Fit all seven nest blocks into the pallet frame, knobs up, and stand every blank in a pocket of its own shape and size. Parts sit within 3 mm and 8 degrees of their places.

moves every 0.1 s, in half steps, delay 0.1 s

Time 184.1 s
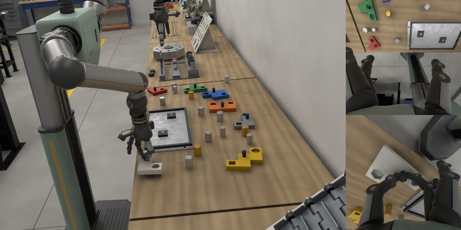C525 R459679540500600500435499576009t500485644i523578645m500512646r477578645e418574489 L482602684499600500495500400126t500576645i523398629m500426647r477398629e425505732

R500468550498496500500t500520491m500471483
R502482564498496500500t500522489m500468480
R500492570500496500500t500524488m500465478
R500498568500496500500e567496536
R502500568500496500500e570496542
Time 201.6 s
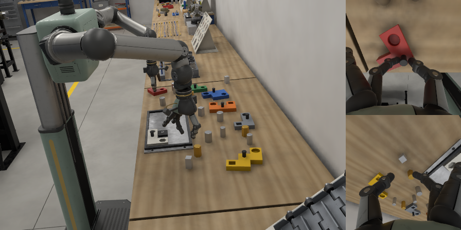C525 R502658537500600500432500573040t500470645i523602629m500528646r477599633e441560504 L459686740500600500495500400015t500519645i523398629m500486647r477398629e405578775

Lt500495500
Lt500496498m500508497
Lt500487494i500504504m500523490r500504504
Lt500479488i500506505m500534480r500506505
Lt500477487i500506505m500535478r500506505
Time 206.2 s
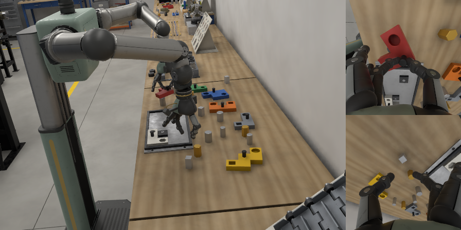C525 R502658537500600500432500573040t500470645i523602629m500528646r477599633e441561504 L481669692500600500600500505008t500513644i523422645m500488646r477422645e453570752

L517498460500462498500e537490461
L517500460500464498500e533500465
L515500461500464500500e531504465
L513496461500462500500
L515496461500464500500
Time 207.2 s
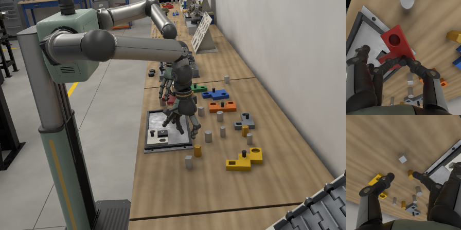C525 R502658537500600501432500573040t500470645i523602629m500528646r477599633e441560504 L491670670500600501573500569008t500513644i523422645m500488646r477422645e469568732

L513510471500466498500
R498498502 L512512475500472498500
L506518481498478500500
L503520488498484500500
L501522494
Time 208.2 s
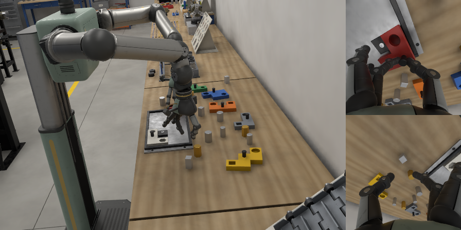C525 R502658537500600501432500573040t500470645i523602629m500528646r477599633e441560503 L495679662500600500549500587008t500513644i523422645m500488646r477422645e473575724

L500504502
L498502502
L498500502
hold
hold
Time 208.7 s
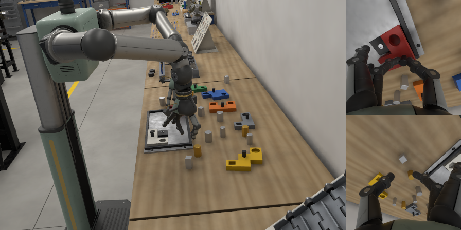C525 R502658537500600501432500573040t500470645i523602629m500528646r477599633e441560503 L495681662500600500549500587008t500514644i523422645m500488646r477422645e473576724

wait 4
L498498502
hold
hold
L498498502498500500500
L498498504496502502500
L498498504492502505500
L498498504493502507500
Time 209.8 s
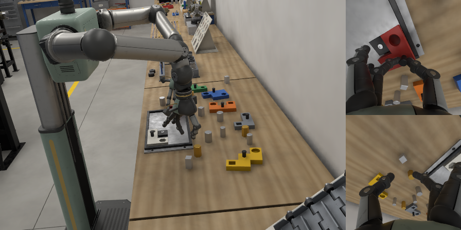C525 R502658537500600501432500573040t500470645i523602629m500528646r477599633e441560504 L495681663498600498550503587008t500514644i523422645m500488646r477422645e472576726

L497498506493502507500
L499498506494502505500
hold
L498498500
hold
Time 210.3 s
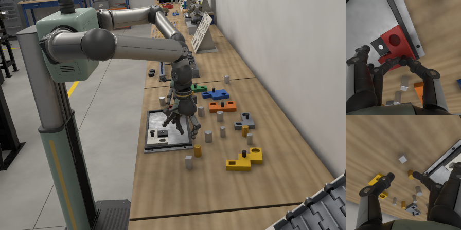C525 R502658537500600501432500573040t500470645i523602629m500528646r477599633e441560504 L495681664495600494551508586008t500514644i523422645m500488646r477422645e471577728

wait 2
L498498500
L498498498498498502500
hold
L498498500
hold
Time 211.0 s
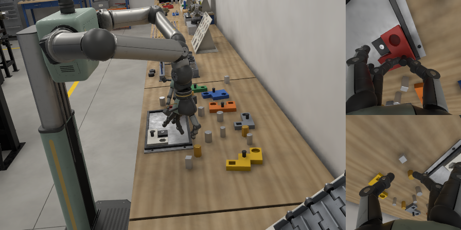C525 R502658537500600501432500573040t500470645i523602629m500528646r477599633e441560504 L495681663494600493550509586008t500514644i523422645m500488646r477422645e471577728

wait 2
L498498502500502500500
L500500502
L500502500
L498502500
L498504502
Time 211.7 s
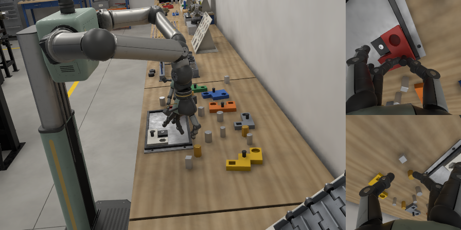C525 R502658537500600501432500573040t500470645i523602629m500528646r477599633e441560504 L496682663494600494550509586008t500514644i523422645m500488646r477422645e472578727

L498506502
L496506500
L496506500
L498506500
L498506500
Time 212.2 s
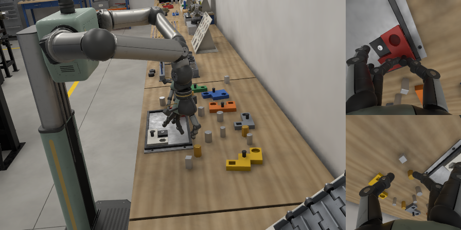C525 R502658537500600501432500573040t500470645i523602629m500528646r477599633e441560504 L496684663494600494550509586008t500514644i523422645m500488646r477422645e472579727

hold
hold
L498498502
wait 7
Lt500485493m500528484
Lt500496499m500509497
Lt500501500m500500501
Lm500499500
hold
Lt500501500m500500499
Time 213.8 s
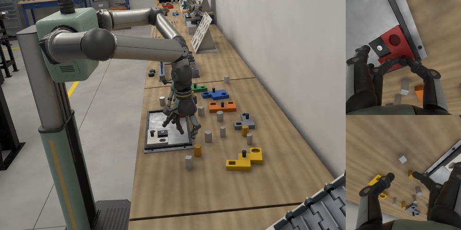C525 R502658537500600501432500573040t500470645i523602629m500528646r477599633e441560504 L496684663494600494550509586013t500516644i523422645m500485647r477422645e472579727

Lt500503500m500498499
Lt500508500i500491495m500492499r500491495
Lt500512500i500486492m500488500r500486492
Lt500512500i500481488m500489500r500481488
Lt500507501i500485490m500493501r500485490
Li500490492r500490492
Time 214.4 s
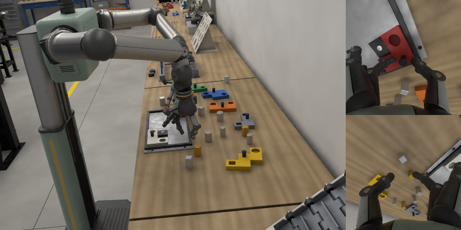C525 R502658537500600501432500573040t500470645i523602629m500528646r477599633e441560504 L496684663494600494550509586037t500528645i523403634m500473646r477403634e472579727

Lt500502500i500495496r500495496
L498500502t500502500i500498498r500498498
L498502502i500496496r500496496
L498498502i500497497r500497497
L496492502i500497497r500497497
L496486502i500497498r500497498
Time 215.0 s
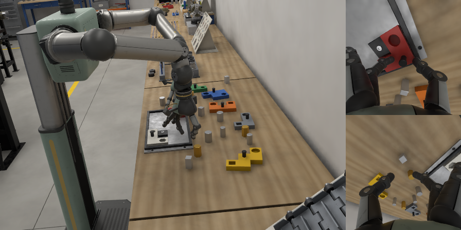C525 R502658537500600501432500573040t500470645i523602629m500528646r477599633e441560504 L496684663494600494550509586040t500530645i523400631m500472647r477400631e472579727

L498482502
L498480500
L498478500
L498474502500502500500
L498472504500506498500
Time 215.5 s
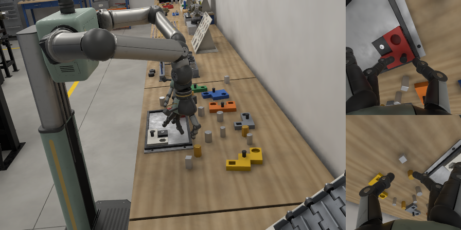C525 R502658537500600501432500573040t500470645i523602629m500528646r477599633e441560504 L495679663494600493551509586040t500530645i523398629m500472647r477398629e471576728

L501472510500510498500
L504474518500516500500
L506476526500524500500
L507482534502530500500
L509488537502534498500
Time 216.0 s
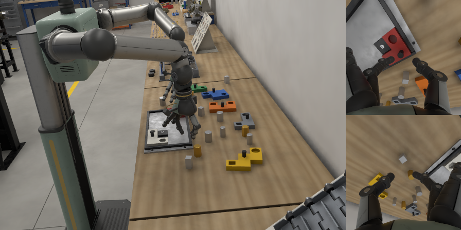C525 R502658537500600501432500573040t500470645i523602629m500528646r477599633e441560504 L497673667494600495564508577040t500530645i523397629m500472647r477397629e469571731

L510494539500534498500
L512498541500536498500
L514500543502536500500e497486506
L514500541502536500500e497484506
L515498539500536498500
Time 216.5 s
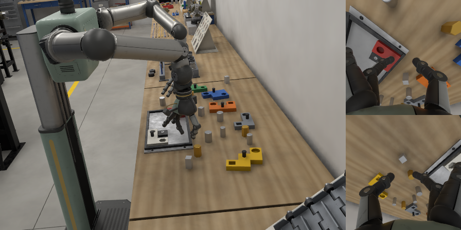C525 R502658537500600501432500573040t500470645i523602629m500528646r477599633e441560504 L500672678493600498585507552040t500530645i523397629m500472647r477397629e467568735

L513498539500536498500
L513498539500534498500
L512498539500534498500
L510498539500536498500
L510498539502536498500
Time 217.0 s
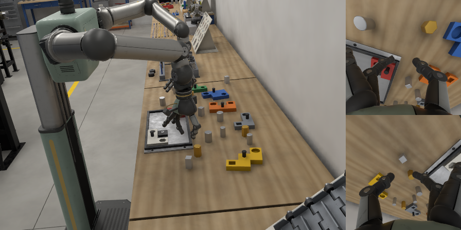C525 R502658537500600501432500573040t500470645i523602629m500528646r477599633e441560504 L504672689494600499598506520040t500530645i523397629m500472647r477397629e464566739

L510500541502536498500
L512498541500534498500
L510500541500534498500
L510498541500536498500e493490509
L510498541500536498500e494488505
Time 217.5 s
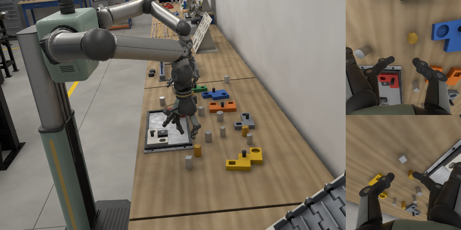C525 R502658537500600501432500573040t500470645i523602629m500528646r477599633e441560504 L508672700496600501599504486040t500530645i523397629m500472647r477397629e461564742

L513496539500536498500e495494507
L512498539500536498500e493506509
L512500541498534498500e491512513
L510502541500534500500e491510513
L510498541500536498500e495500507
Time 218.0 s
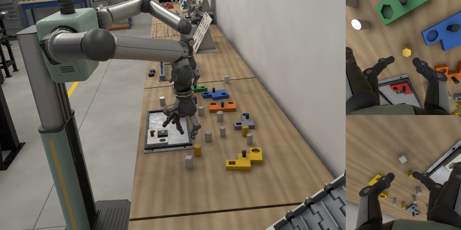C525 R502658537500600501432500573040t500470645i523602629m500528646r477599633e441560504 L511672711497600501589503454040t500530645i523397629m500472647r477397629e458564746

L510500539500536498500e495500507
L512498541500536498500e495506507
L512500541498534500500e495512507
L512500539498534500500e495508507
L512498539500536498500e496504504
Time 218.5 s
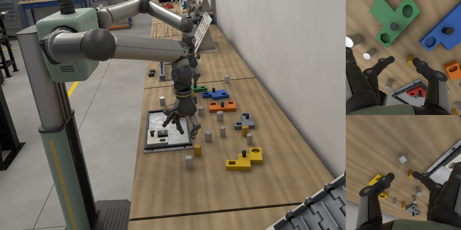C525 R502658537500600500432500573040t500470645i523602629m500528646r477599633e441561503 L515672722499600501569502427040t500530645i523397629m500472647r477397629e456565749

L510498539500536498500e496504504
L510498541500536498500e498512504
L512502539500536500500
L511508535498534500500
L508516527498534498500e504514496
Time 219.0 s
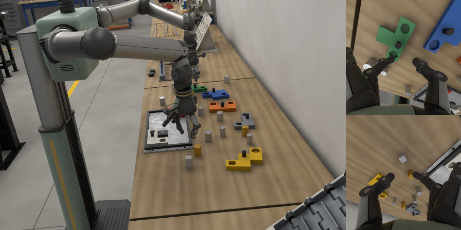C525 R502658537500600501432500573040t500470645i523602629m500528646r477599633e441560504 L518673733499600500540501409040t500530645i523397629m500472647r477397629e455567750

L506518522500534498500e504522498
L501522514500530500500
L499524508500524500500
L496526504500518500500
L498520500500512498500
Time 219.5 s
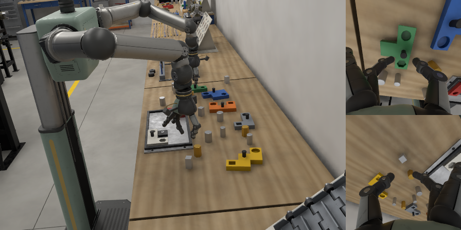C525 R502658537500600500432500573040t500470645i523602629m500528646r477599633e441560504 L520679737499600500514500401040t500530645i523397629m500472647r477397629e456571750

L498514498
L496512498
L498510498500500500500
L498508500
L498504500
